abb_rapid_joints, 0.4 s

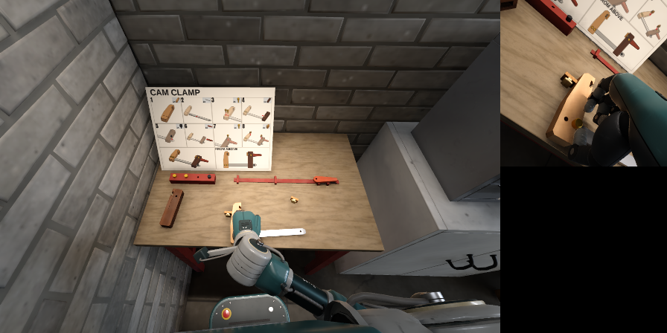R joints -5 22 -54 128 -25 -84 57, 326 5 33, 6 3 -100, 100 -2 6, 13, tips 17 27 106, 18 67 108, 6 43 74, -10 41 65, -22 39 59. Torso joints 795. Base. Head -5 55. Camera 123 -8 676, 57 -5 -82, -8 -100 0
MoveAbsJ [-5.0,21.6,-53.5,128.1,-24.9,-84.2,56.8], vmax, fine, tool0;
g_MoveTo 13.4;
Set_thumb [17.4,26.9,106.3];
Set_index [17.5,67.2,108.2];
Set_middle [6.0,43.3,74.2];
Set_ring [-10.2,41.3,64.7];
Set_little [-21.6,38.9,59.4];
Set_torso [795.3];
Set_base [0.0,0.0,0.0];
Set_head [-4.7,55.2];

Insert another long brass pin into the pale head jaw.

MoveAbsJ [1.1,17.8,-53.5,126.8,-20.5,-87.6,52.0], vmax, fine, tool0;
Set_thumb [17.4,26.8,107.0];
Set_index [17.5,67.2,108.1];
Set_middle [5.7,43.4,74.5];
Set_ring [-10.2,40.3,65.5];
Set_little [-20.9,39.0,58.9];
